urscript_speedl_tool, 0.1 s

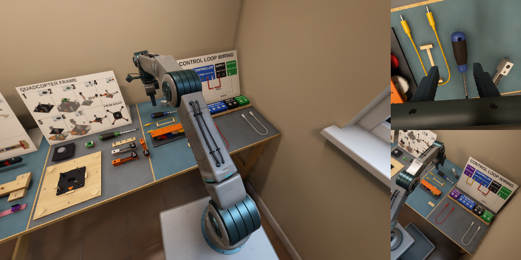R -233 509 669, 0 100 1, -29 -1 96, 50. Base. Camera 642, 0 75 66, 100 0 0

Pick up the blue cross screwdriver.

speedl(in_tool([-0.004, 0.011, -0.001, 0.00, 0.00, 0.00]), a=5)
rq_move(140)
set_base([0.000, 0.000, 0.00])
